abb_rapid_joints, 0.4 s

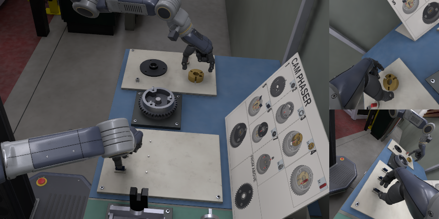R joints 76 59 -103 98 92 -68 -71, 370 -197 52, 0 0 -100, 0 100 0, 17, tips 15 31 125, 24 63 125, 6 63 125, -10 40 66, -21 39 60. L joints 49 38 -68 84 24 -63 20, 571 223 47, 0 0 -100, -100 5 0, 48, tips 15 -4 125, 15 -90 126, 6 -44 75, -10 -40 66, -21 -39 59. Torso joints 705. Base. Camera 487 -793 802, -1 73 -69, 100 6 4
T_ROB_R: MoveAbsJ [75.7,58.7,-103.0,98.0,92.0,-67.7,-71.0], vmax, fine, tool0;
T_ROB_R: g_MoveTo 16.6;
T_ROB_R: Set_thumb [14.8,31.0,124.5];
T_ROB_R: Set_index [23.6,62.5,125.2];
T_ROB_R: Set_middle [6.3,62.8,125.0];
T_ROB_R: Set_ring [-9.5,40.4,65.7];
T_ROB_R: Set_little [-21.2,39.2,59.5];
T_ROB_L: MoveAbsJ [48.7,38.1,-68.2,84.1,23.7,-63.1,19.5], vmax, fine, tool0;
T_ROB_L: g_MoveTo 48.1;
T_ROB_L: Set_thumb [15.2,-3.6,124.6];
T_ROB_L: Set_index [14.8,-89.6,125.6];
T_ROB_L: Set_middle [5.9,-43.7,74.5];
T_ROB_L: Set_ring [-9.7,-39.8,65.9];
T_ROB_L: Set_little [-21.3,-38.9,59.4];
Set_torso [705.2];
Set_base [0.0,0.0,0.0];

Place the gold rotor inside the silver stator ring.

T_ROB_R: g_MoveTo 16.7;
T_ROB_R: Set_thumb [14.7,31.0,124.6];
T_ROB_R: Set_index [23.6,62.6,125.2];
T_ROB_R: Set_middle [6.3,63.0,125.0];
T_ROB_R: Set_ring [-9.6,40.6,65.2];
T_ROB_R: Set_little [-21.0,39.2,59.6];
T_ROB_L: MoveAbsJ [49.4,36.2,-68.9,81.9,23.0,-59.9,17.9], vmax, fine, tool0;
T_ROB_L: g_MoveTo 47.9;
T_ROB_L: Set_thumb [15.2,-3.7,124.6];
T_ROB_L: Set_index [15.5,-89.9,125.6];
T_ROB_L: Set_middle [5.9,-43.7,74.6];
T_ROB_L: Set_little [-21.1,-39.1,59.4];
Set_base [0.0,0.2,0.0];
